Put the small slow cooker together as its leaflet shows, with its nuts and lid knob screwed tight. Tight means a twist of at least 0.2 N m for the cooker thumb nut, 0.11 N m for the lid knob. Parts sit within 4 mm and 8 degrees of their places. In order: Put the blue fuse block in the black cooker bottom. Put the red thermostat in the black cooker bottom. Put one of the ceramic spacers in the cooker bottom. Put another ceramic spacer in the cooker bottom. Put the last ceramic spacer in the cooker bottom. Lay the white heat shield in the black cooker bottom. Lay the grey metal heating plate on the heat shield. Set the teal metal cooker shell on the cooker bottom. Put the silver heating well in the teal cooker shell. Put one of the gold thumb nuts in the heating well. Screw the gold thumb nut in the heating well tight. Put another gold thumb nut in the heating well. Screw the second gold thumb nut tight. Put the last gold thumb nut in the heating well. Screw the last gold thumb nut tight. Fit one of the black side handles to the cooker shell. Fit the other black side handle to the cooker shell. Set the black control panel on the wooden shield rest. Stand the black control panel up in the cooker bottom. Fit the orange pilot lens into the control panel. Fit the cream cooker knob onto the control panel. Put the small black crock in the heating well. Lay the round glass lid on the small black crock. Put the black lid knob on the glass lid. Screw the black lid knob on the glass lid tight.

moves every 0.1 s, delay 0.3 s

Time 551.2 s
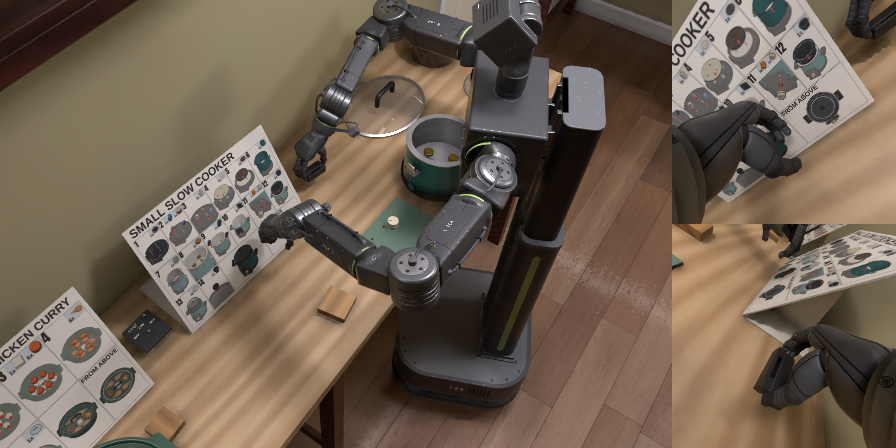C553 R475836546500600499424499435055t512503605i520570605m505570605r491536547l481535543e529775626 L457826481500600499579499439033t513484604i520438606m506437605r492466555l482467550e528766416

hold
hold
hold
hold
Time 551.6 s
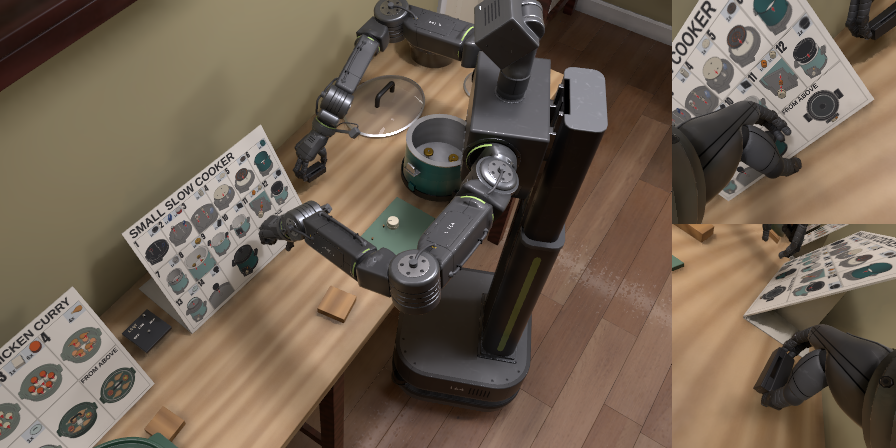C553 R475836546500600499424499435055t512503605i520570605m505570605r491536547l481535543e529775626 L457826481500600499579499439033t513484604i520438606m506437605r492466555l482467550e528766416

hold
R502499501500499500500
R506498500500495500500
R511496499500490500500
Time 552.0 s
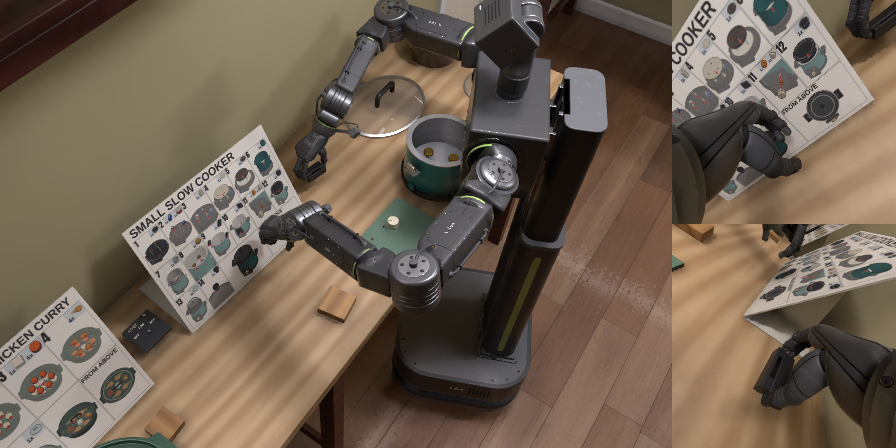C553 R475836546500600499424499435055t512503605i520570605m505570605r491536547l481535543e529775626 L457826481500600500579499439033t513484604i520438606m506437605r492466555l482467550e528766416

R519493497500484500500
R526490496500479500500
R531487495500476500500
R534486494500474500500
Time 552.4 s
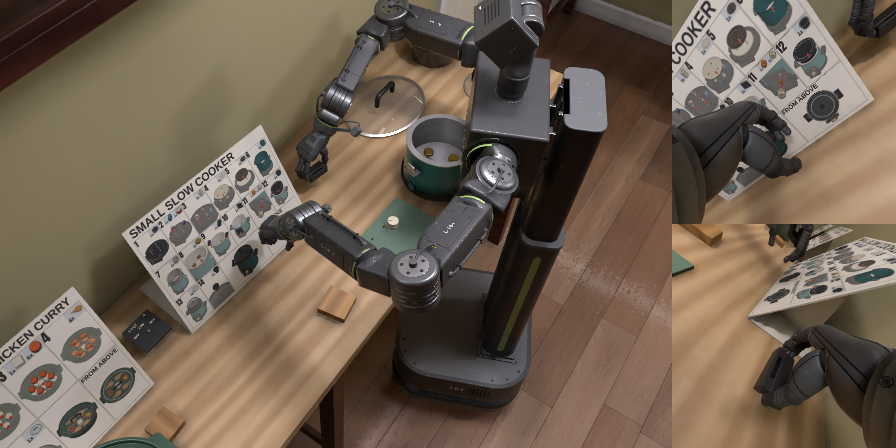C553 R478835545500600500432500426055t512503605i520570605m505570605r491536547l481535543e530775627 L457826481500600499579499439033t513484604i520438606m506437605r492466555l482467550e528766416

R536485493499473500500
R538485492499473500500
R538484492500473500500e504495506
R539484492500473500500e502495504
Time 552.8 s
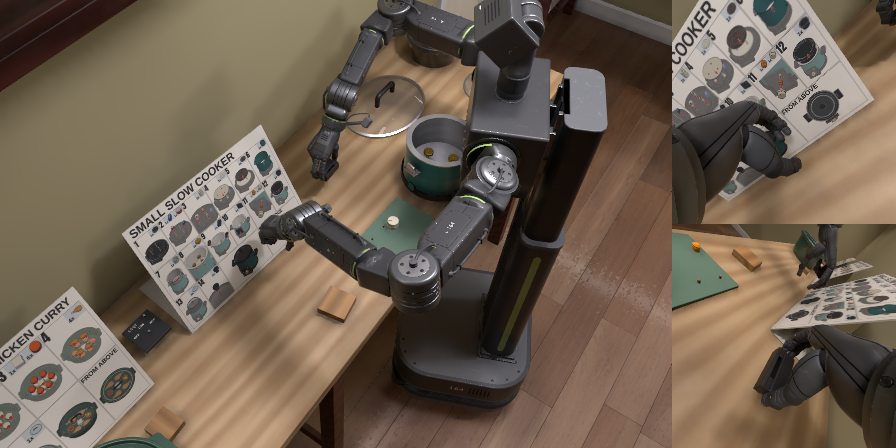C553 R488831543499600500455499411055t512503605i520570605m505570605r491536547l481535543e532773629 L457826481500600500579499439033t513484604i520438606m506437605r492466555l482467550e528766416

R539484492500473500500e501495502 Le499498501
R539483492500473499500
R539483492500474499500
R539483492500474499500
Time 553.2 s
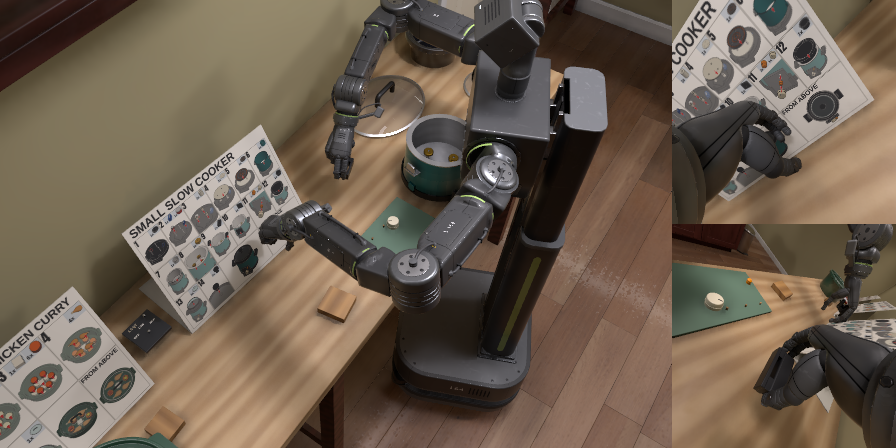C553 R499827541499600500479499402055t512503605i520570605m505570605r491536547l481535543e533771631 L457826481500600500579499439033t513484604i520438606m506437605r492466555l482467550e528765416

R539483491500473500500
R538483491500473500500
R538483491500473500500
R538484492500473499500e492497490 Le499499501
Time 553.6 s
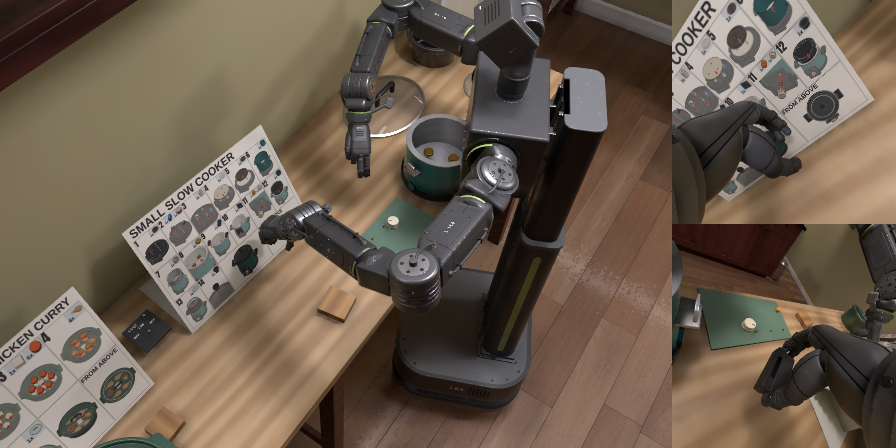C553 R511821538499600500507500400055t512503605i520570605m505570605r491536547l481535543e533770631 L457826481500600499579499439033t513484604i520438606m506437605r492466555l482467550e528765416

R538485493500473499500
R537486494500473499500
R537490496500474500500
R536494499500475500500
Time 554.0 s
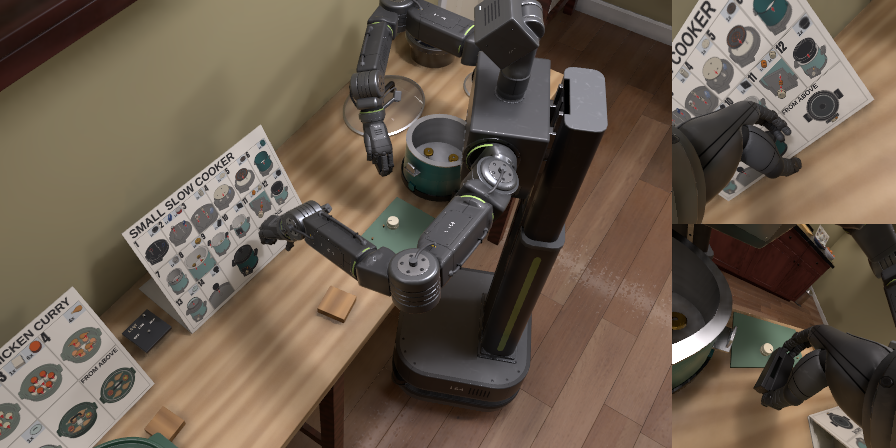C553 R522816536499600500536500407055t512503605i520570605m505570605r491536547l481535543e531769628 L457826481500600499579499439033t513484604i520438606m506437605r492466555l482467550e528765416

R533502504500480500500
R528508508500486499500
R519508508
R511505506
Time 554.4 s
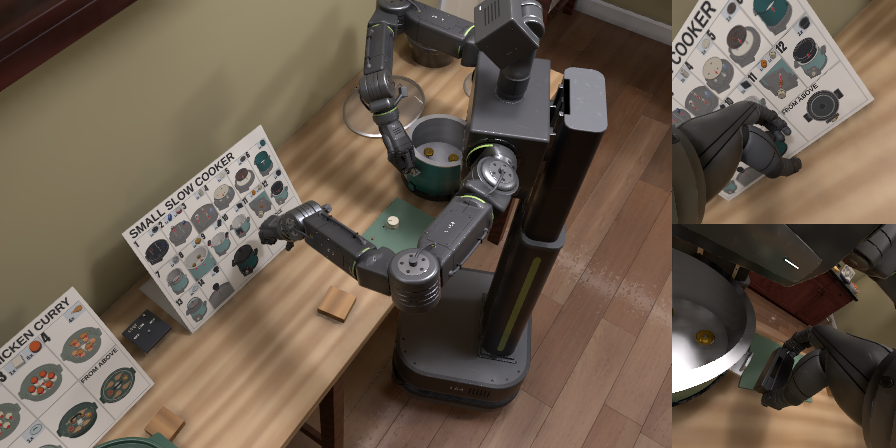C553 R533814535499600499560500420055t512503605i520570605m505570605r491536547l481535543e529770625 L457826481500600500579499439033t513484604i520438606m506437605r492466555l482467550e528765416

hold
hold
hold
R501500501
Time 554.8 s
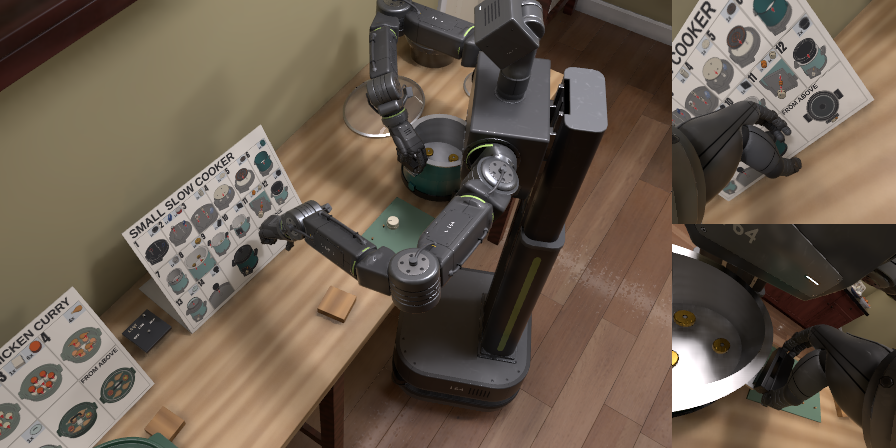C553 R538816537500600499565499424055t512503605i520570605m505570605r491536547l481535543e529772626 L457826481500600499579499439033t513484604i520438606m506437605r492466555l482467550e528765416

R501502501501502500500
R501504501502504499500
R501505501
R501506501e500499500
R501506501
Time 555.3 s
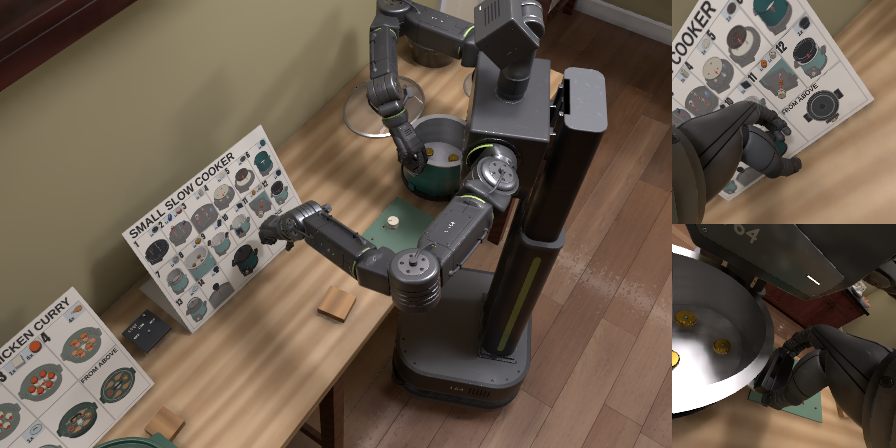C553 R538817537501600500563500423055t512503605i520570605m505570605r491536547l481535543e529772626 L457826481500600499579499439033t513484604i520438606m506437605r492466555l482467550e528765416

R501506501
R502506501
R501506501t502520499
R501507501
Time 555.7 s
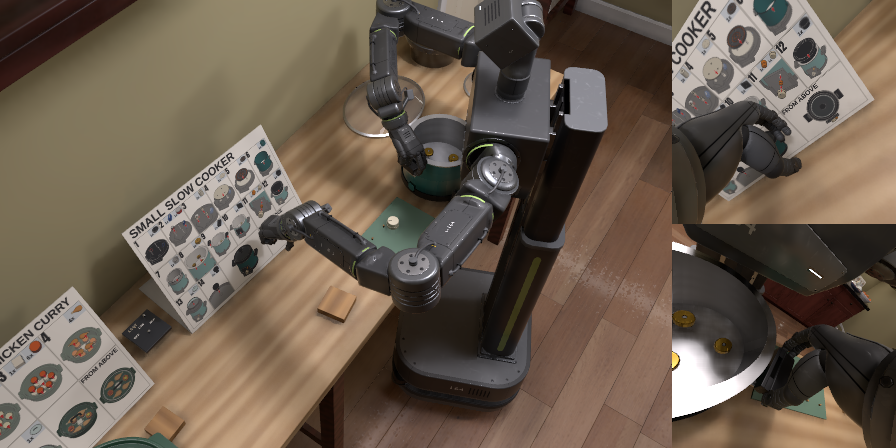C553 R537819537501600501562500421055t512503605i520570605m505570605r491536547l481535543e529772626 L457826481500600499579499439033t513484604i520438606m506437605r492466555l482467550e528765416

R501499501
hold
hold
hold
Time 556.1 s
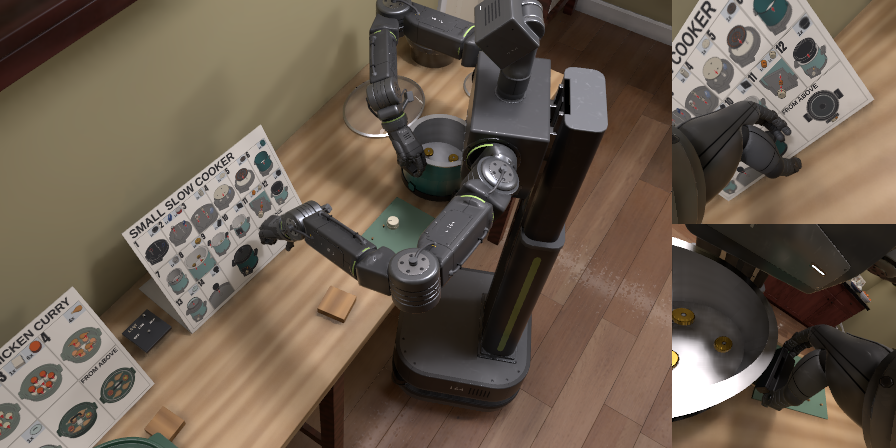C553 R537820537501600501562500421055t512502605i520570605m505570605r491536547l481535543e529773626 L457826481500600500579499439033t513484604i520438606m506437605r492466555l482467550e528765416

hold
hold
R502497501
R502495501
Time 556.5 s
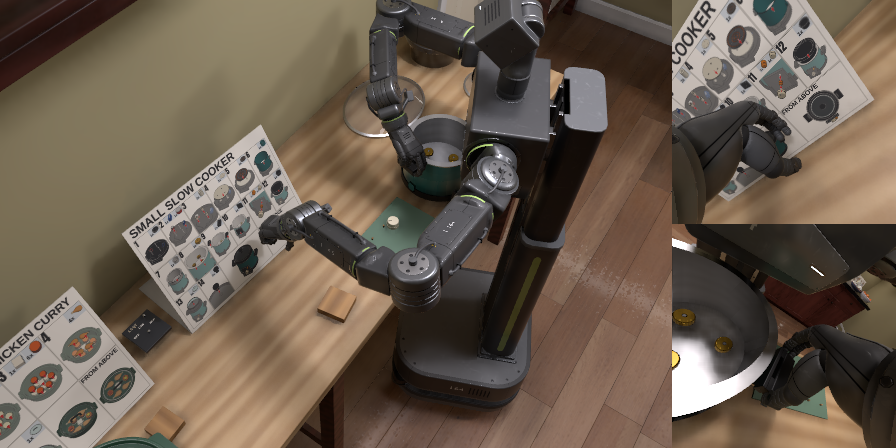C553 R537819537501600501562500421055t513502605i520570605m505570605r491536547l481535543e529772626 L457826481500600499579499439033t513484604i520438606m506437605r492466555l482467550e528765416

hold
hold
hold
R501499500
hold
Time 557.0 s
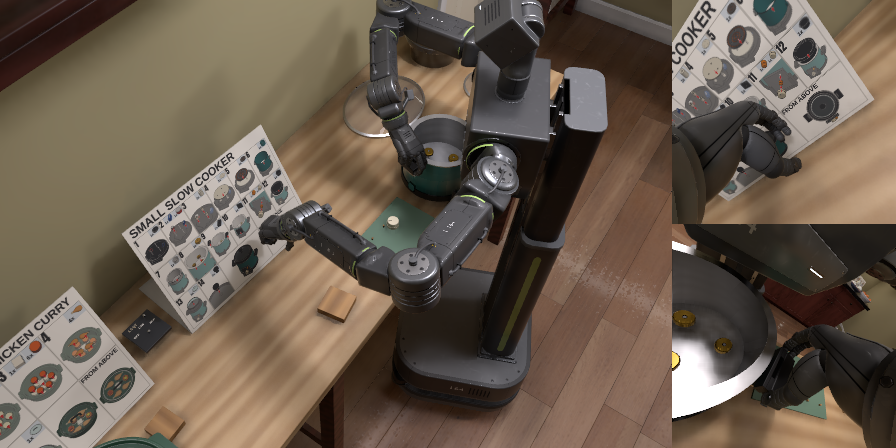C553 R538818537501600501562500421055t513502605i520570605m505570605r491536547l481535543e529772626 L457826481500600499579499439033t513484604i520438606m506437605r492466555l482467550e528765416

hold
R502499501499500501500
R503499502496498506500
R504500504492496510500
R504502504492496510500
R503504503495498506500
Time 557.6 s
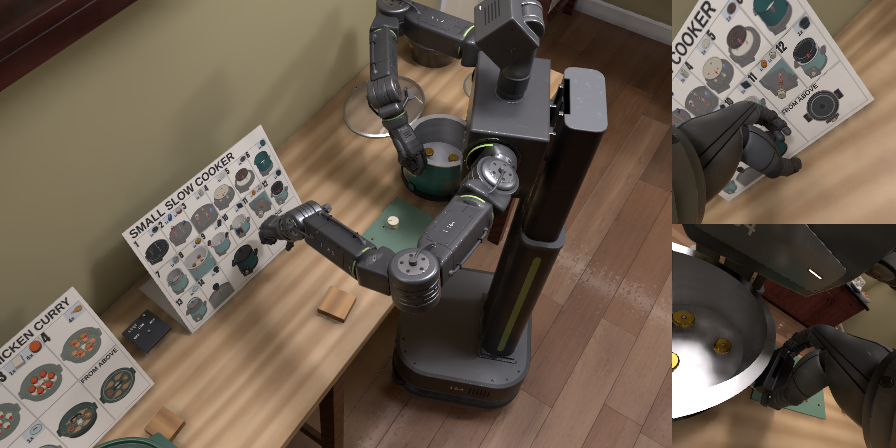C553 R538818537500600500562500422055t513502605i520570605m505570605r491536547l481535543e530772626 L457826481500600500579499439033t513484604i520438606m506437605r492466555l482467550e528765416

R502505502
R501506500
R502506500t500520499m501492499
R502507500
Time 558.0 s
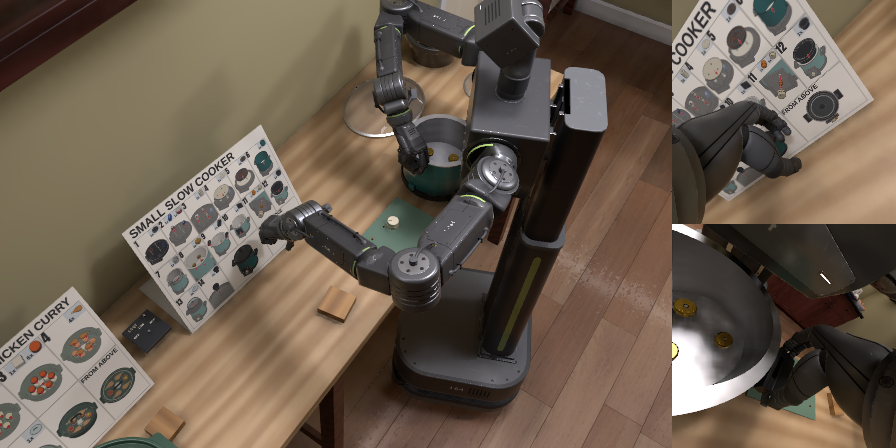C553 R538819537492599493564500424055t513502605i520570605m505570605r491536547l481535543e532773630 L457826481500600499579499439033t513484604i520438606m506437605r492466555l482467550e528765416

R502499501
hold
hold
hold
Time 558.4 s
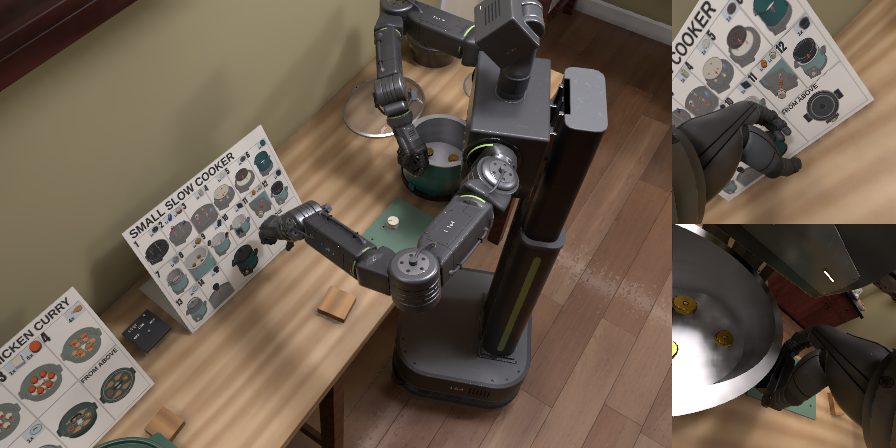C553 R538820537492599493564500424055t511502604i520569605m506570605r491536547l481535543e532774630 L457826481500600499579499439033t513484604i520438606m506437605r492466555l482467550e528765416

hold
Rt503520499m499491498
R501498500499500502500
R501497500496501504500
R502497499493502507500
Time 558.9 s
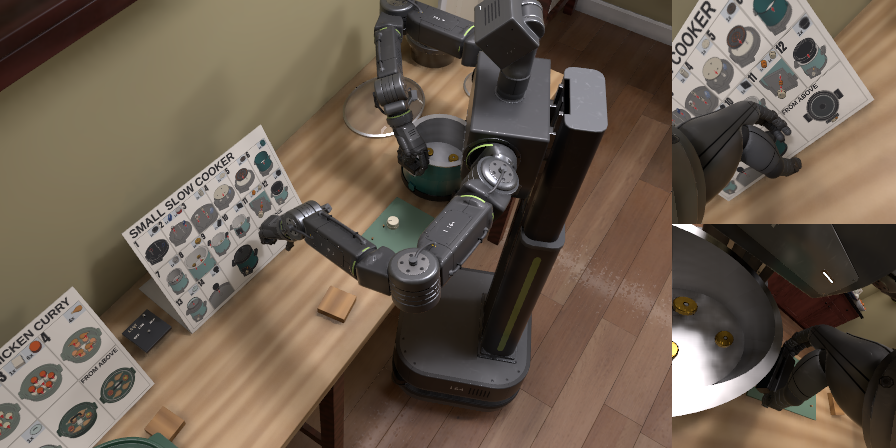C553 R538820537492599493564500424055t511502604i520570605m506570606r491536547l481535543e532774630 L457826481500600499579499439033t513484604i520438606m506437605r492466555l482467550e528765416

R502498499491503510500
R502500499491502510500
R501503500
R501505500497501504500
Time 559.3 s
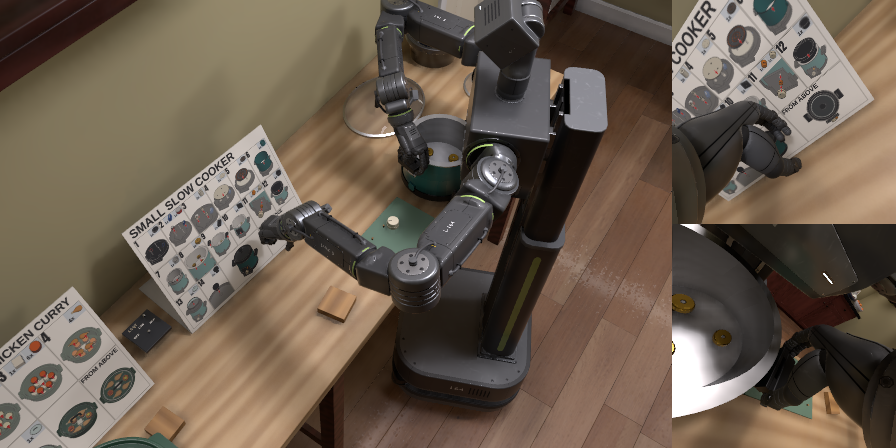C553 R538819537487599489563500423055t513502605i520570605m505570605r491536547l481535543e534774632 L457826481500600500579499439033t513484604i520438606m506437605r492466555l482467550e528765416

R501506500
R501506501
R501506501
R502506501
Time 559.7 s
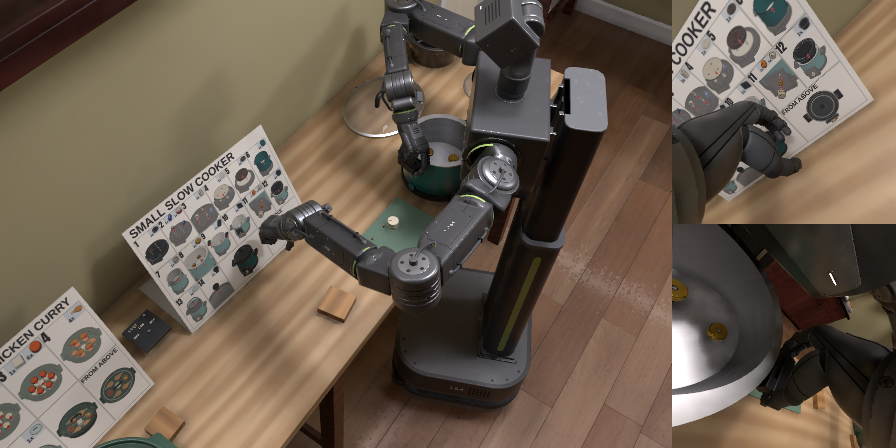C553 R538820536479596483562500422055t513502605i520570605m505570605r491536547l481535543e535775634 L457826481500600499579499439033t513484604i520438606m506437605r492466555l482467550e528765416

R502506501
R502506500
R501506500
R501506500
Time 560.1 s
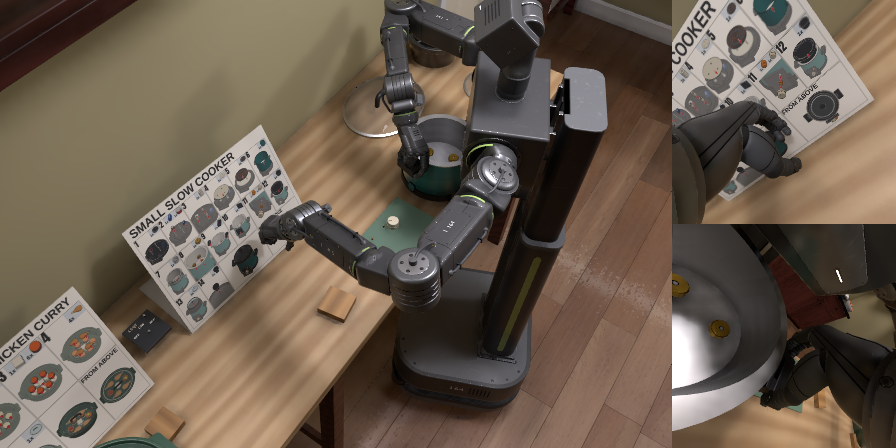C553 R538822536479596483562500422055t513502605i520570605m505570605r491536547l481535543e536777634 L457826481500600499579499439033t513484604i520438606m506437605r492466555l482467550e528765416

R501506501
R501505501t500520499m500492499
hold
hold
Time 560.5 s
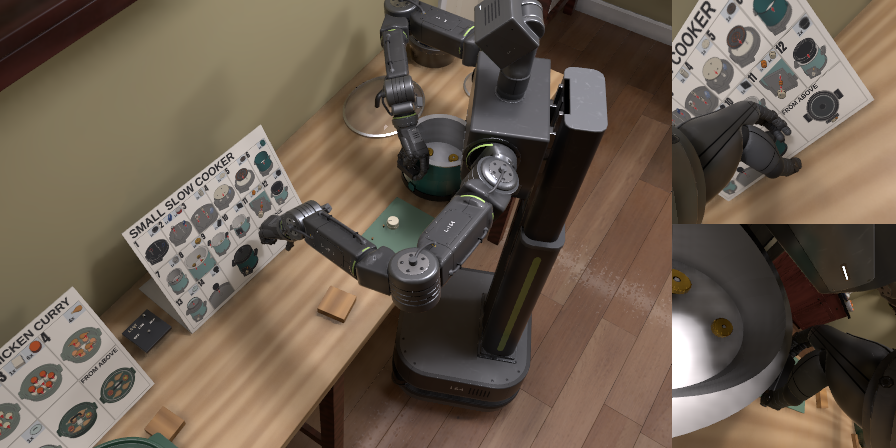C553 R538824536479596483562500422055t513502605i520570605m505570605r491536547l481535543e536778634 L457826481500600499579499439033t513484604i520438606m506437605r492466555l482467550e528765416

hold
Rt500510500i500495500m500496499
Rt501500500i500499500m500499500
Rt500499500i500501500m500501500
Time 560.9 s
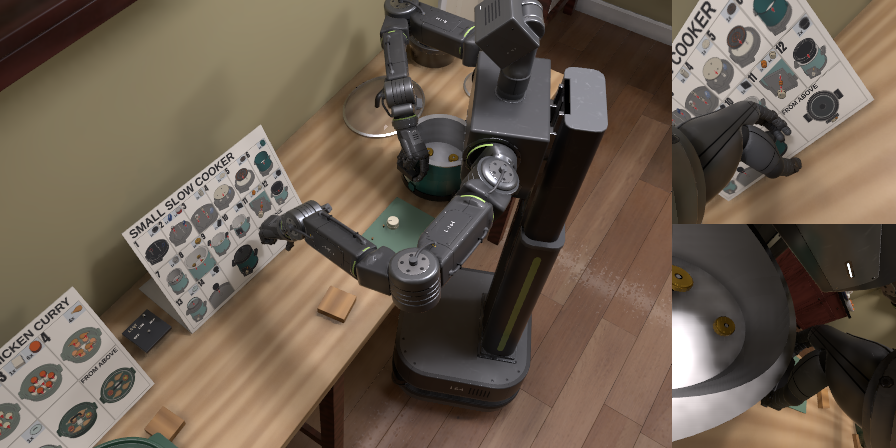C553 R538825536479596483562500422055t512502604i520570605m505570606r491536547l481535543e536778634 L457826481500600499579499439033t513484604i520438606m506437605r492466555l482467550e528765416

Rt500499500i500502500m500502500
Rt500499500i500502500m500502500
R502500500t500498500i500503500m500503500
Rt501495500i500509500m500509500r500498502l500499503
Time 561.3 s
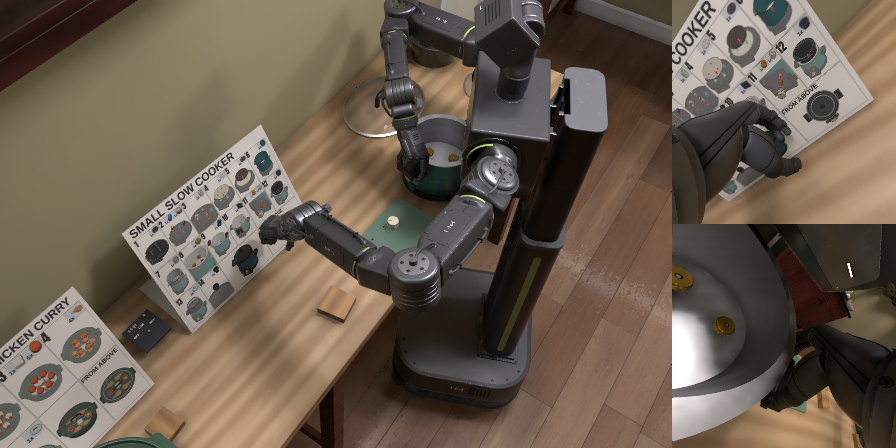C553 R538825536479596483562500422058t512500604i520571605m505571606r491536547l481535543e536778634 L457826481500600499579499439033t513484604i520438606m506437605r492466555l482467550e528765416

Rt501496500m500508500r500499503l500499502
Rt500499500r500498506l501498505
Rt500502500r500500504l500500503
Rr500500502
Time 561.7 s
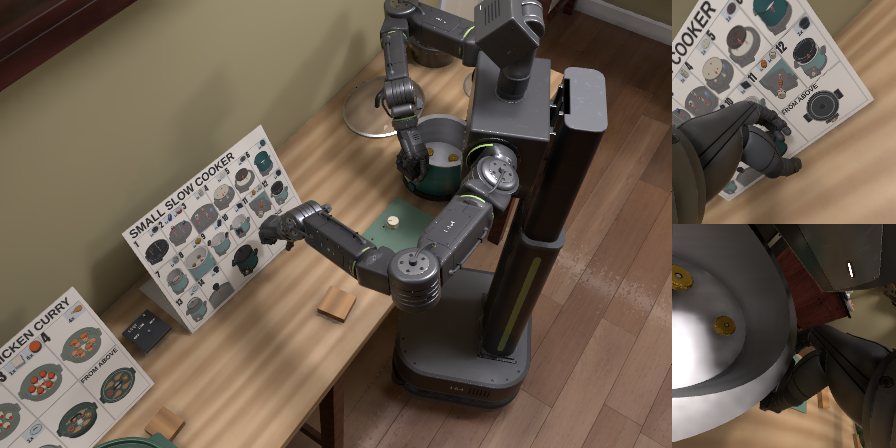C553 R538825536479596483562500421068t512496604i520578605m506578606r491535548l481535544e536778634 L457826481500600499579499439033t513484604i520438606m506437605r492466555l482467550e528765416

Rr500500502l500500501
hold
Rl501500501
R501494501r500500502
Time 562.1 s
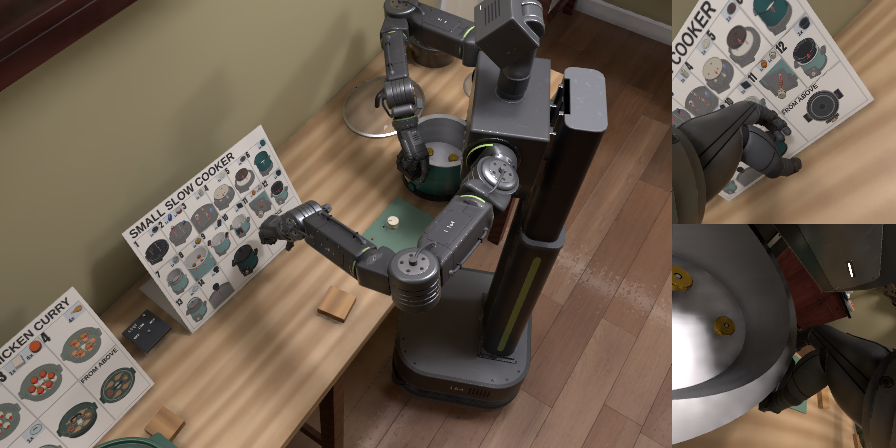C553 R538825536479596483562500422070t513498604i520581605m506581606r491534554l481534548e536778634 L457826481500600499579499439033t513484604i520438606m506437605r492466555l482467550e528765416

R501485501l500500501
R495476502
R484470504e500482501
R472470507e501483502
R461473509
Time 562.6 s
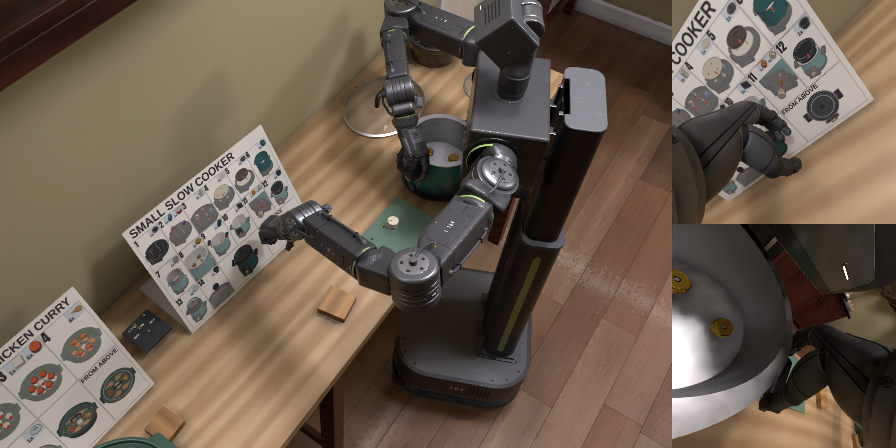C553 R538822536479596483562500422070t513498604i520581605m506581606r491534555l482534549e536777634 L457826481500600499579499439033t513484604i520438606m506437605r492466555l482467550e528765416

R460479509
R465485508
R476490505
hold
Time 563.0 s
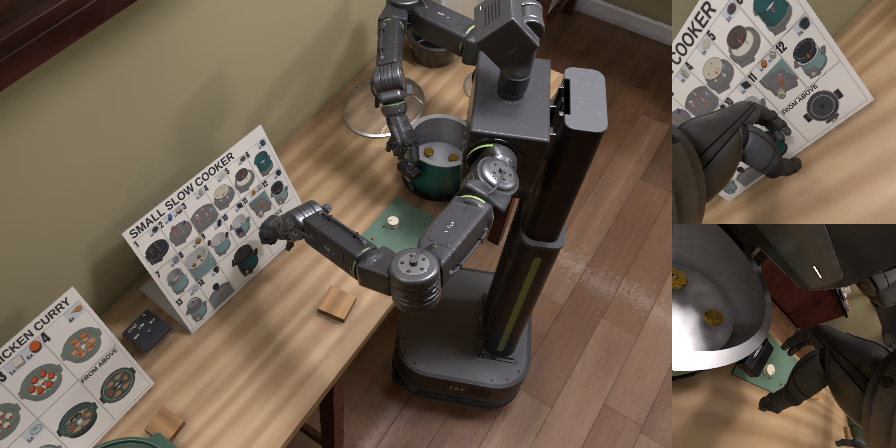C553 R527813539479596483562500422070t513498604i520581605m506581606r491534555l481534549e536772634 L457826481500600499579499439033t513484604i520438606m506437605r492466555l482467550e528765416

hold
hold
hold
B499501500
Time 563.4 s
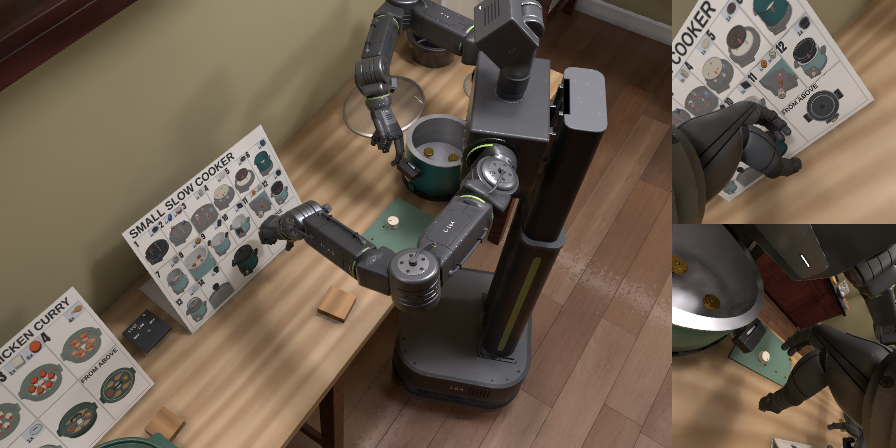C553 R521811540479596483562500422070t513498604i520581605m506581606r491534555l481534549e535772634 L457826481500600499579499439033t513484604i520438606m506437605r492466555l482467550e528765416

B495506498
B488517494
B479529490
B471540488
B466546486
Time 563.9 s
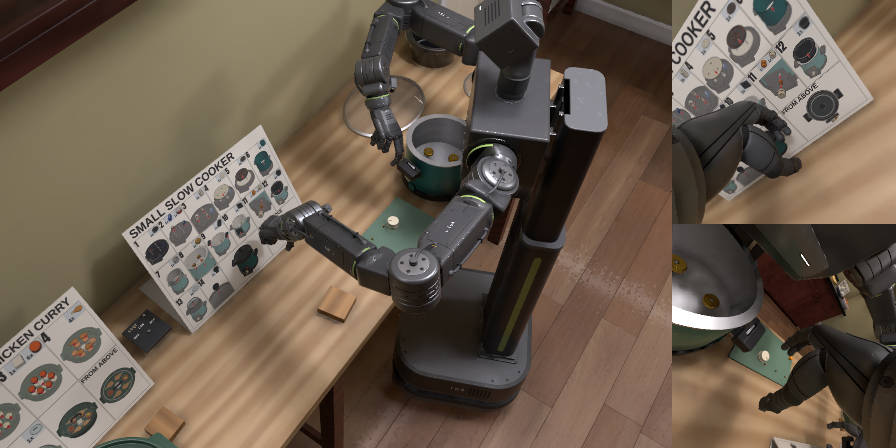C553 R521811539479596483562499421070t513498604i520581605m506581606r491534555l481534549e538772631 L458826480501600499579499438033t513484604i520438606m506437605r492466555l482467550e529765413

R502499497 B465549485
B466547485
B470542486
B476534489
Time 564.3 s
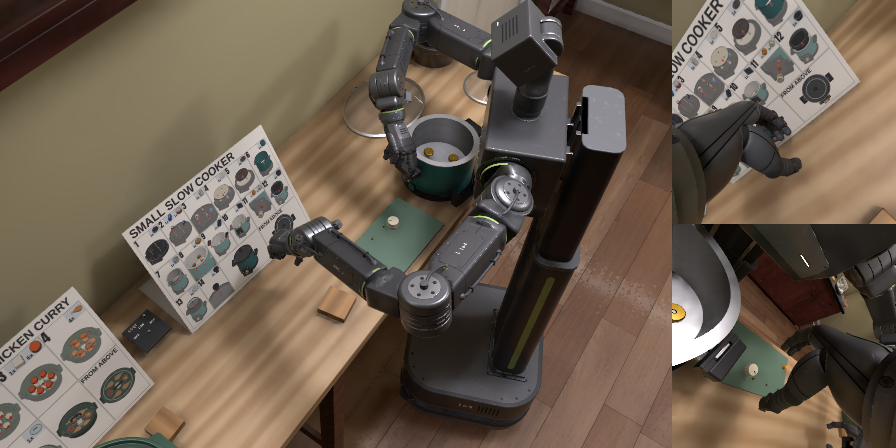C553 R531810521478596484559500419070t513498604i520581605m506581606r491534555l481534549e551772613 L466826465500600500576500435033t513484604i520438606m506437605r492466555l482467550e534765395

B483523492
B492511496
B498505497
B499508494
